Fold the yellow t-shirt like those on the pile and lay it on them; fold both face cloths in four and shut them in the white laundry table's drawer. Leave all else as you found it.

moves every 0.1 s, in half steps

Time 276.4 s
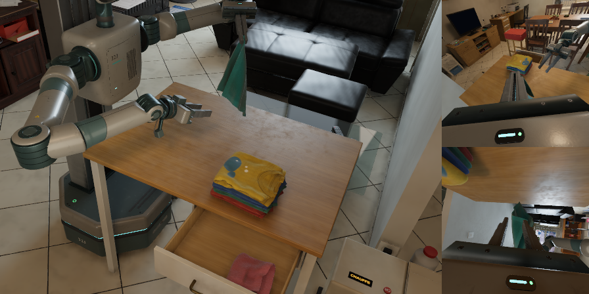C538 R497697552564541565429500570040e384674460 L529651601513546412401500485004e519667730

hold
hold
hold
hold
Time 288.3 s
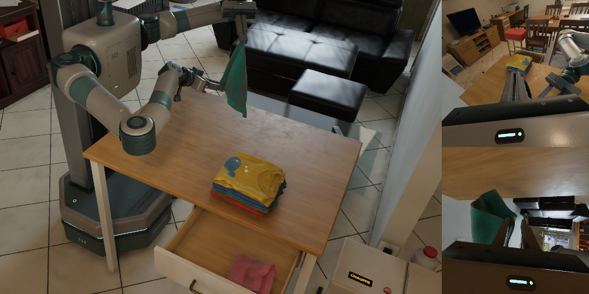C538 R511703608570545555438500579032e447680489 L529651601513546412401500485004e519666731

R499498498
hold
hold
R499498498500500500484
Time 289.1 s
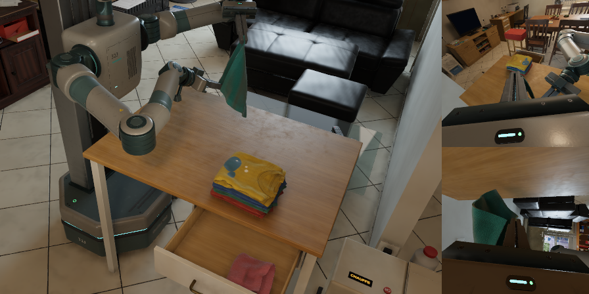C538 R511703608570546555438500579003e447680489 L529651601513546412401500485004e519666731

hold
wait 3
L497498499501500502500
R499500498 L499498498501498502500
L499498498503494505500
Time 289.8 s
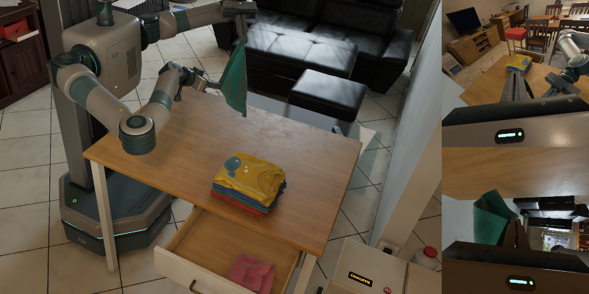C538 R511703608570546555438500579003e447680488 L529651601513547413401500485004e519666730

R502498499 L502498499505492507500
R502496499 L503500498507488510500
R503496498 L504500499506486513500
R502496496500498500500 L506502498509484516500
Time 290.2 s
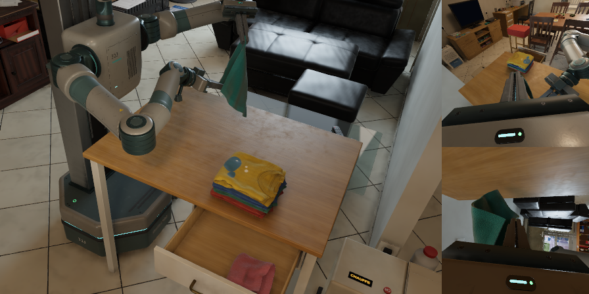C538 R512703607570546555438500579003e447680488 L530651601516550415403495478004e520664729

R503496493 L507502500510480518500
R504494492498498501500 L509502499512478521500
R506494491 L511500498513474523500
R505494489497498502500 L511502498515472526500
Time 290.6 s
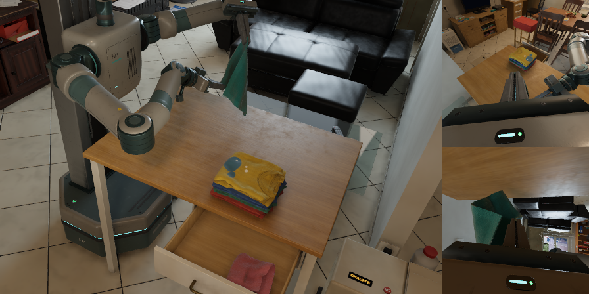C538 R513702606569547555437500578003e446679488 L532652601520558421407485466004e521660725

R506494488497498502500 L512502499517470527500
R504494485495498503500 L513504501518468529500
R504496485495498503500 L513504501518468529500
R503496483495496503500 L514504503518468529500
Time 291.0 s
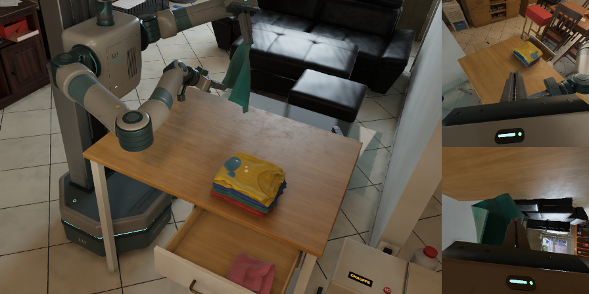C538 R514702604568549555436501577003e445675487 L534653601522568430418475449004e523655719

R505496482495496503500 L514506503519466531500
R504494481493496505500 L513506501517466532500
R502496479495496506500e486462490 L513504501517466532500
R502494479495496506500 L513504501517466532500
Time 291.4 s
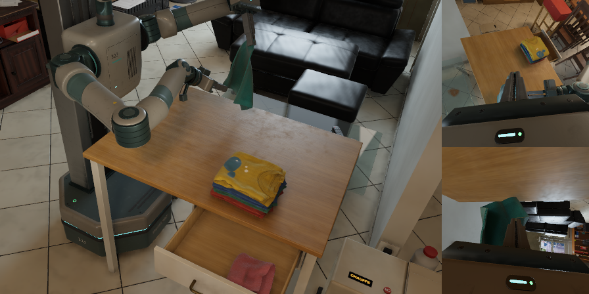C538 R515701601565553555435502576003e443671485 L537654601521578441434467433004e525649712

R502492479495496506500 L511504502519466531500e505462455
R501492477493494505500 L512506504519466531500
R500492476493494505500 L511508505518466529500
R502492472492494506500 L511506505515466529500
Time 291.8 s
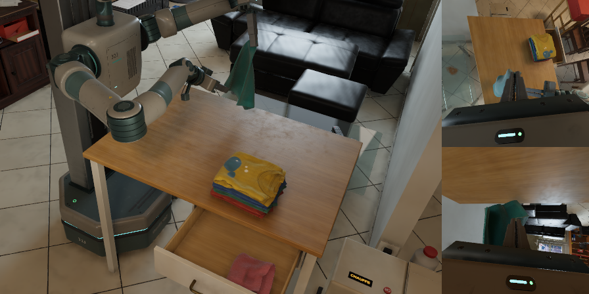C538 R516701598562556555433502574003e441665484 L539655602517587453454465419004e526644705

R501492470492494506500 L509508503515466529500
R501490470492494506500 L508506504514464527500
R500490468492494506500 L508508504515466526500
R500490468492494506500e480464492 L509508503513466525500
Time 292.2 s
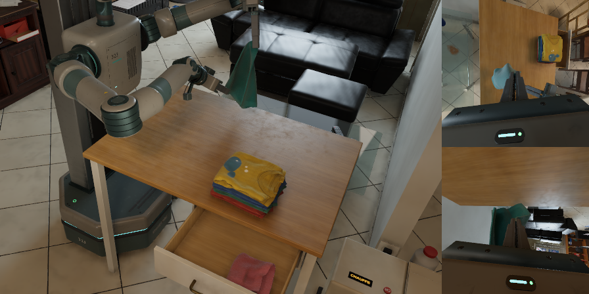C538 R517699593558561554430503572003e438660482 L541657603511592463475466409004e526640700

R500488468492494506500e481464494 L509508503513466525500
R502488467492494506500 L509508503511466524500
R501486466493494507500 L508506504510466522500
R499484464491494508500 L509508503511466519500
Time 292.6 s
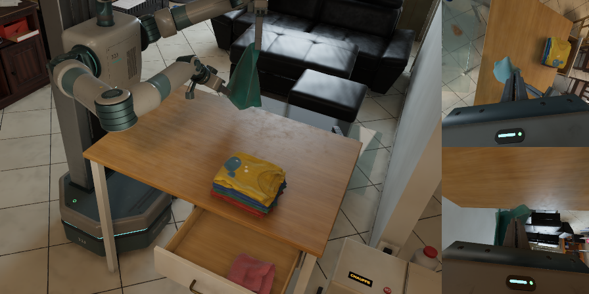C538 R517698587554565553428504569003e435654481 L543658603505595470497470405004e527639695

R498484465491494508500 L509506503510466518500
R498484465490494507500 L508508502509466516500
R499482464490492507500 L508508502507466514500e500490483
R500480461490492507500 L507508500507466514500e495482489
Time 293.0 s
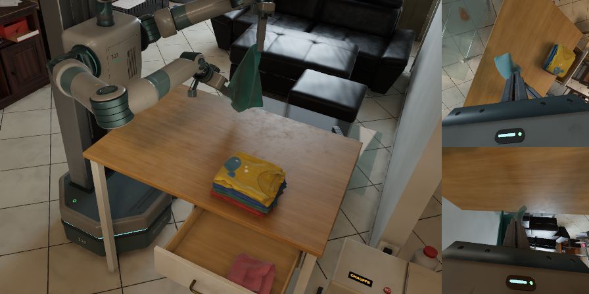C538 R517695582550570552425504567003e432651480 L545660603501597475518475405004e527637692

R502478460490492507500 L508508502506466513500e491474494
R504478461490494507500 L507508503506466513500e493478493
R504476461490494507500 L507506503505466511500e495486493
R505474462491492508500 L508508502505466511500
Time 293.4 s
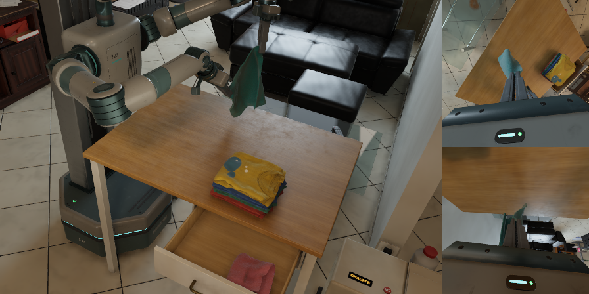C538 R518692575545574549423504564003e431649480 L546662604498598478537481409004e526634692

R504474461490492510500 L508508502504466509500
R505472462490492510500 L508510502504468509500
R505470465488492508500 L509510503504468509500
R508470465488492508500 L509510503504466509500
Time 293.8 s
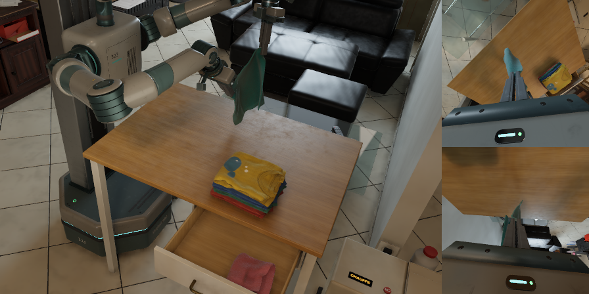C538 R520688569539579547420504560003e431647481 L548663604497598480554485417004e526633691

R509470467488492508500 L509510503506466508500
R512472468488492508500 L509510503505466507500
R511472470488492508500 L508510502505466507500
R513472474488492508500 L508510502505466507500
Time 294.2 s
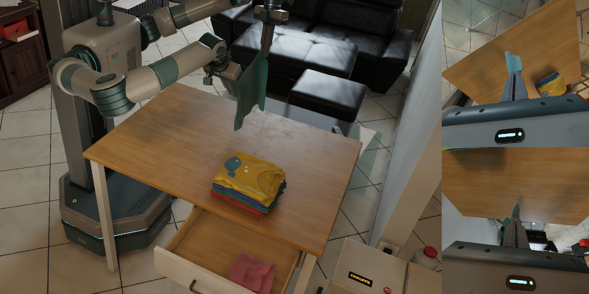C538 R522684564533584544417504556003e433644483 L550665604496598482569490428004e526633690

R515470475488492508500 L507512503505466507500
R513470476488492508500 L507514503506468508500
R515472475488492508500 L505516504504468509500
R516474477490492510500 L504516502504468509500
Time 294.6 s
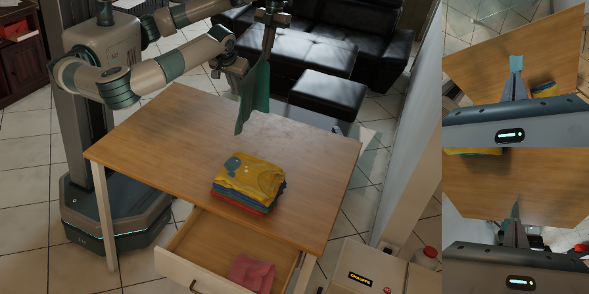C538 R524679560528587540415503552003e436640487 L552668604494599484581495442004e526634689

R517478479490492510500 L506514501503470508500e502500492
R516478481488494508500 L506514501503474508500e502500492
R513480484488494508500 L506512501503480505500
R513482486490494507500 L504512499502488503500
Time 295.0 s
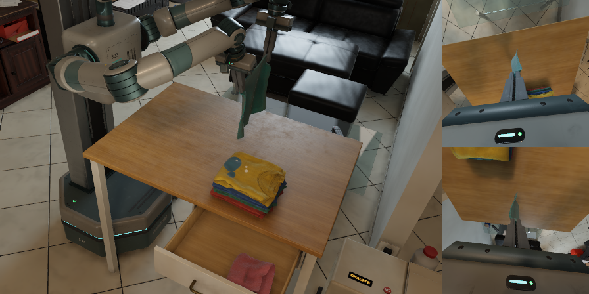C538 R527676557522591536413501549003e441637492 L553670605492599485589500453004e526634689

R510484490490494507500 L503510498
R510486490492494506500 L505510497
R507486493493494505500 L503508498
R505488494495496503500 L502508499
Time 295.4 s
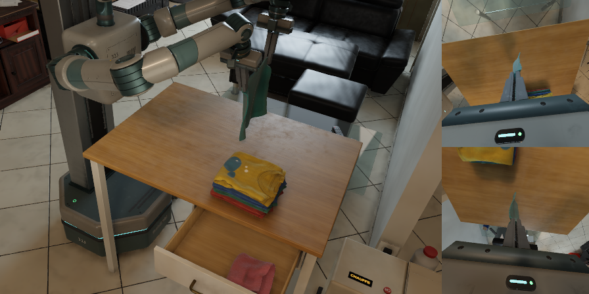C538 R529674556517593532411500546003e444635496 L554672604492599485589500455004e526634688

R504492495495496503500 L502506499
R501494494
R501494494
hold
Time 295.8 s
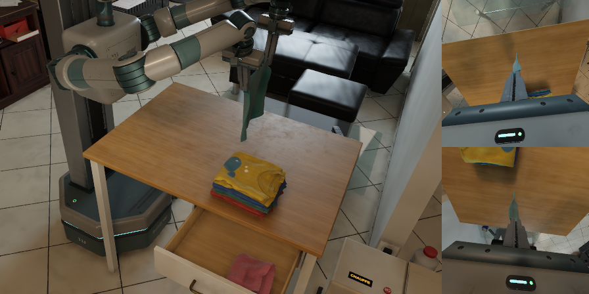C538 R530673555516594531411500545003e445634498 L555673604492599485589500455004e527635688

hold
hold
hold
hold
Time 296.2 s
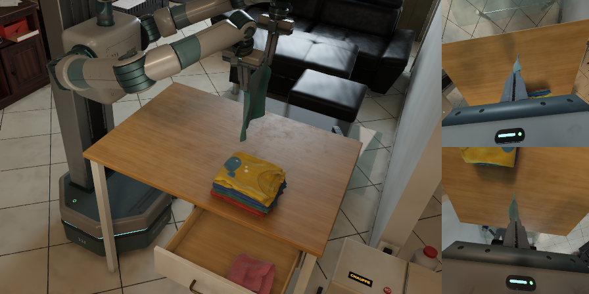C538 R530673555516594531411500545003e446634499 L554673604492599485589500455004e527635688

hold
L499500498
hold
hold
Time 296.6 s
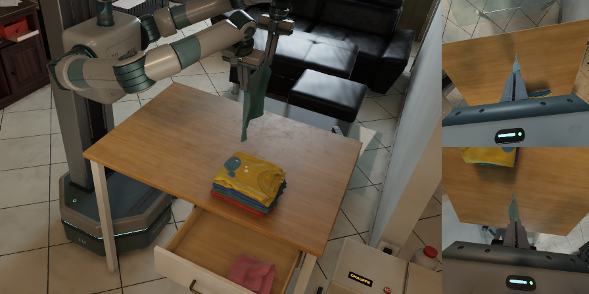C538 R530673555516594531411500545003e446634499 L555673604492599485589500455004e527635688

L497498499
hold
hold
hold
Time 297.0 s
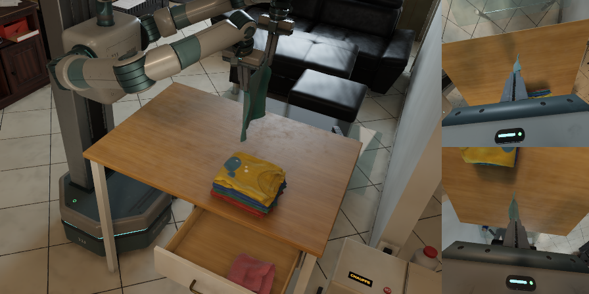C538 R530673555516594531411500545003e446634499 L555673604492599485589500455004e527635688

hold
hold
hold
hold
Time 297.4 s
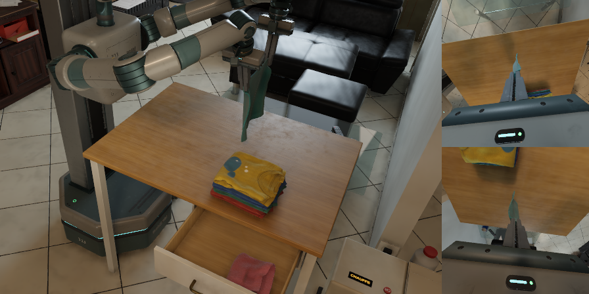C538 R530673555516594531411500545003e446634499 L555673604492599485589500455004e527635688

hold
hold
hold
hold
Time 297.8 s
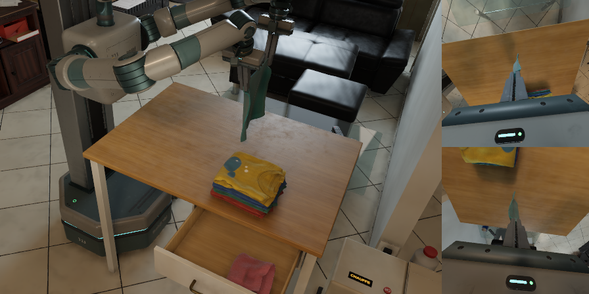C538 R530673555516594531411500545003e446634499 L555673604492599485589500455004e527635688

hold
hold
hold
hold
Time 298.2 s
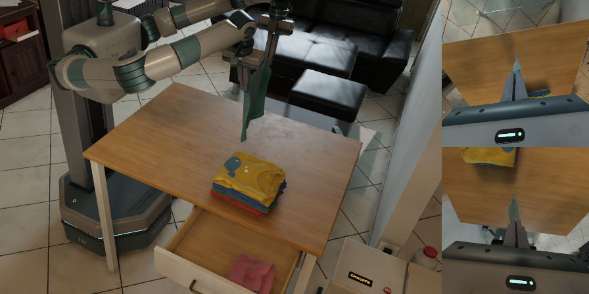C538 R530673555516594531411500545003e446634499 L555673604492599485589500455004e527635688

hold
hold
R497506499495498503500 L497504499502498499500
R501512497491498504500 L502510499503498498500
R523514487484500501500 L524510489503500493500
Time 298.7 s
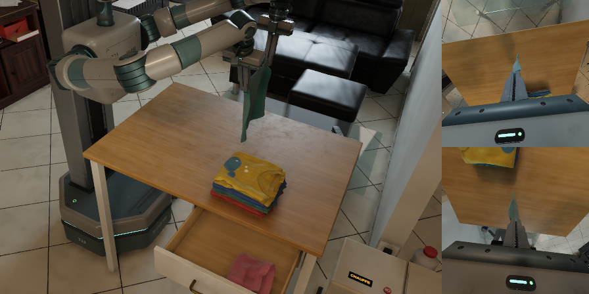C538 R530674555515595529411500545003e446634500 L555674604493599486589500455004e527635688

R553510471481500496500e535488547 L553508475501500487500
R597506447476502490500 L595502451496500481500
R631502429475500485500 L628500431494500477500
R599522443478500486500 L598524445495500479500
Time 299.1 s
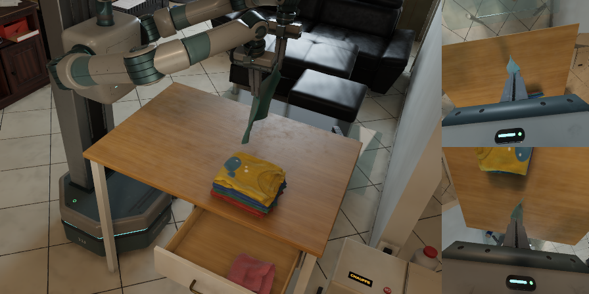C538 R542675548517597519411507545003e453632508 L567675598500599485589493455004e528636679

R530554480 L530562477497500485500
R452584519 L454594517e510542571
R395594548 L399604548
R368598562 L373608566
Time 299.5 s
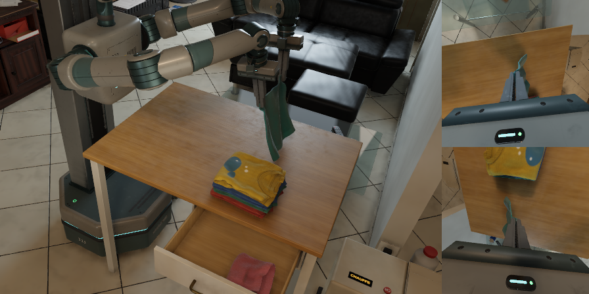C538 R543686548522597512412514544003e452635505 L567687597507598484588487455004e529641684

R356604570e443522425 L357606574
R350608575 L348602578
R350600575 L346590577
R350584572 L347580571499500503500e481532589
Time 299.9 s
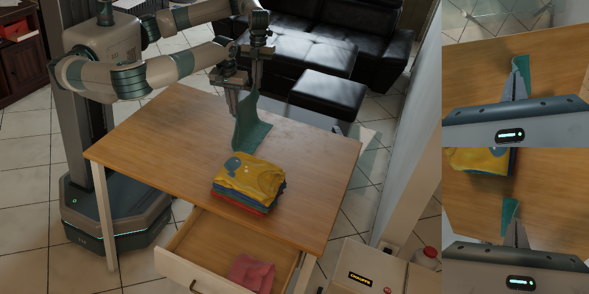C538 R520703559522597512412515544003e443638494 L545704609508598483588485455004e527648704

R357566567 L360568568
R366552563 L371556563
R380542559 L386544560
R394534551501500502500e496496498 L398534553
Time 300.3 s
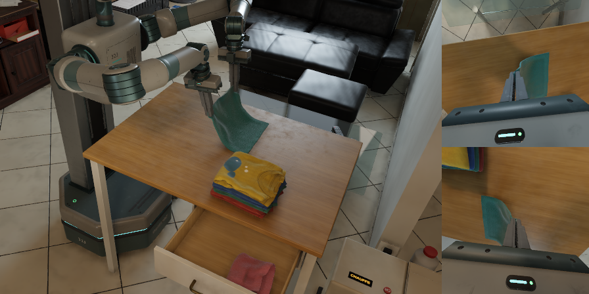C538 R499712569522597512412515544003e439639490 L524714619508598483588485456004e524652715

R412526541e499492503 L411524544
R428520533 L426516534
R447514525 L444510524
R463510516 L461506517
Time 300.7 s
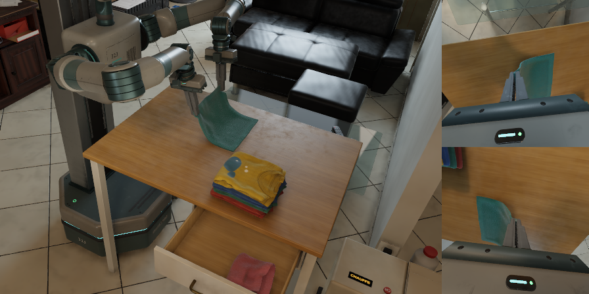C538 R487716575522597512412514545003e439637490 L512717625507598483588486456004e522653720

R478506510 L475504510
R486502505
hold
hold
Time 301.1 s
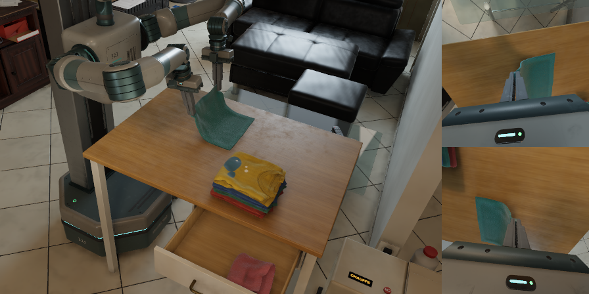C538 R484717577521597513411514544003e439637491 L509718627507598483588486455004e522653721

hold
hold
R500498500500500500500 L500496500501500502500
R502498499501500502500 L502494499
R503496498502500506500 L505492497502500506500
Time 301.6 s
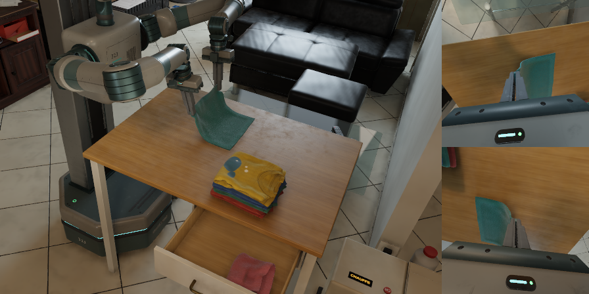C538 R484717577521597513411513545003e439637491 L510718627506598484589487455004e522653721

R507494495503500508500 L508492494503500508500
R513492494504500512500 L512490492506500513500
R516492491506500515500 L515490490506500515500
R522492490506500520500 L519490489508500519500e510496476
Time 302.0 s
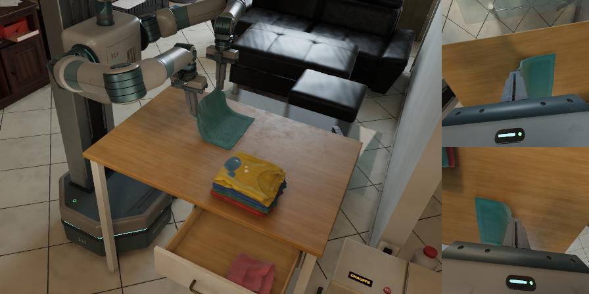C538 R487716576514598515411506545003e440639491 L512716625499599486589495455004e523653719

R524494486508500522500 L524492489509500520500e511496473
R529494485508500522500 L527492486509500520500
R530494484509500523500 L530494484509500520500
R532496483509500523500 L532496480510500522500
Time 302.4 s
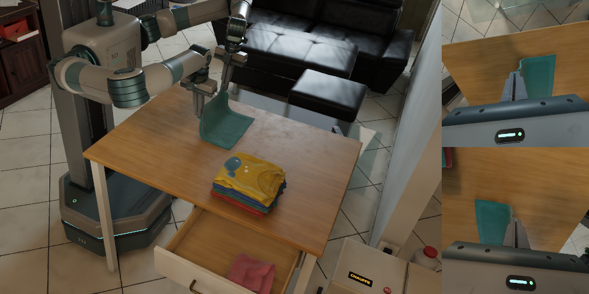C538 R491716573502598519411493545003e442642491 L516716623487599491589507455004e525653715

R534498482507500524500 L536500478509500523500
R537504479507500524500 L537504477509500523500
R540506477505498525500e535528522 L539506476509498523500
R542508476505498525500e538528527 L540506477510498522500
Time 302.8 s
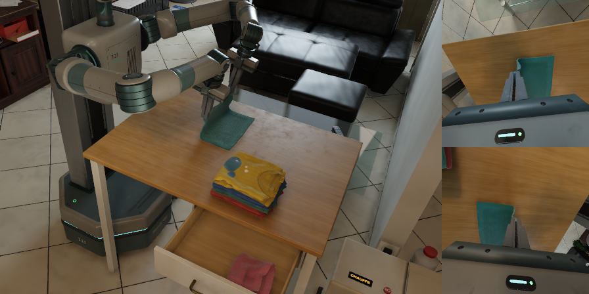C538 R498716570488597523413479544003e446647493 L523716620474597496587522456004e528655708

R542508476505498525500 L542508476510500522500
R540512477507498524500 L543510475510500522500
R542514476506500523500 L545516474509500523500
R541524474506498523500 L545524474508498522500
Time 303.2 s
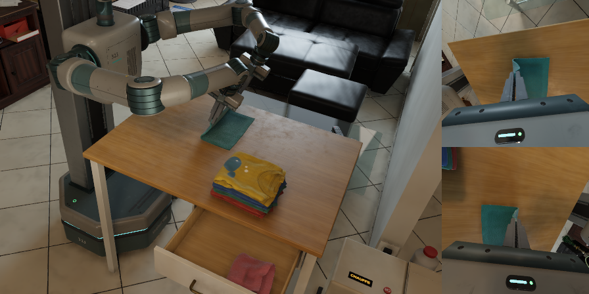C538 R505718566475593526416465542003e452652498 L530718616462592502584535458004e531657698

R544530472506498523500 L545534474508498522500
R543540475507498524500 L546542475508498522500
R545544477507498524500 L545546477509498523500
R543548478508500522500 L542546480508498522500
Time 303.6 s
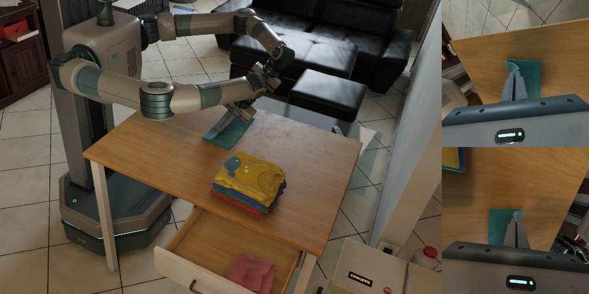C538 R512725562462588530421452540003e460659505 L538725612450586505578548461004e534663687

R538548481505498518500 L537544484507498517500
R534546482505498514500 L531542486506500513500
R527544483502498511500 L527540486504500509500
R521540485501498509500 L523538487505500507500
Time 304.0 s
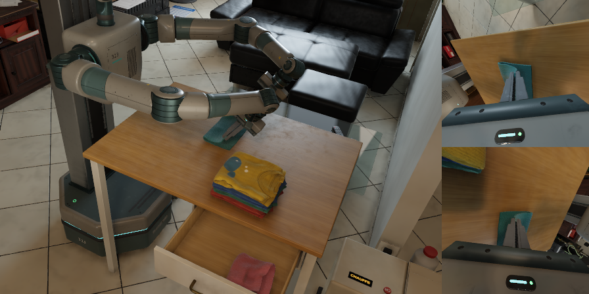C538 R518732559455583532425445538003e466668513 L544732609443582507574555462004e535669677

R517534486 L516534489503500505500
R513524491501500504500 L512526492
R509514492 L507516495
L503508498
